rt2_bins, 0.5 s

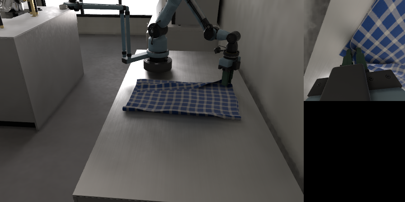R 393 86 23, 0 0 -100, -1 -100 0, 14. Camera 1011 -885 540, -67 56 -49, 64 77 0

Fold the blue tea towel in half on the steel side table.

0 128 138 128 128 128 128 118
